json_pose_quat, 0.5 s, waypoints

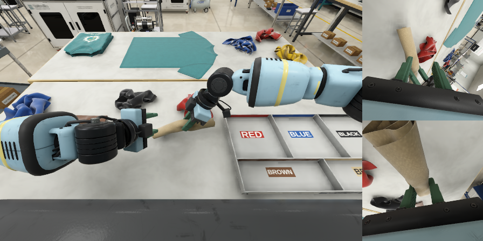R 479 -16 930, -7 47 -88, -100 0 8, 28. L 444 92 984, 69 -35 -63, 68 0 74, 44. Base. Head 0 52. Camera 161 0 1361, 62 0 -79, 0 -100 0
{"right": {"position": [0.479, -0.016, 0.930], "rotation": [0.144, -0.680, 0.691, 0.198], "gripper": 0.028}, "left": {"position": [0.444, 0.092, 0.984], "rotation": [0.396, 0.689, 0.585, 0.164], "gripper": 0.044}, "base": [0.000, 0.000, 0.000], "head": [0.000, 0.908]}

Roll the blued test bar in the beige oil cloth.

{"right": {"position": [0.471, -0.018, 0.907], "rotation": [0.158, -0.682, 0.688, 0.188], "gripper": 0.018}, "left": {"position": [0.452, 0.127, 0.981], "rotation": [0.271, 0.703, 0.650, 0.099]}, "head": [-0.001, 0.907]}
